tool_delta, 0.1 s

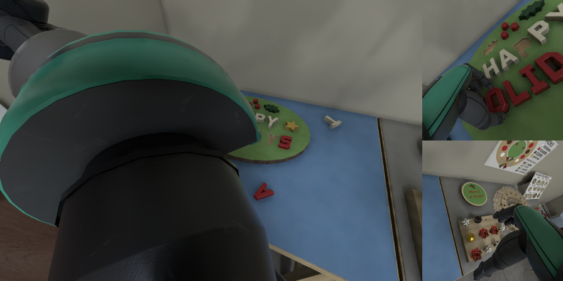R 348 120 111, 0 100 0, 94 0 33, 96, tips 15 -12 123, 21 106 124, 4 106 125, -13 107 122, -28 104 102. L -24 460 511, -1 100 -1, -45 -1 -89, 29, tips 14 -16 124, 14 -75 125, 6 -45 63, -10 -43 56, -22 -42 51. Base. Head 71 47. Camera 500, -6 75 66, 100 8 0

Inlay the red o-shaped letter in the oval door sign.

R500500500 L500500506500500500485t501482497i502518497m500500500r500500500l500500500 B500500500
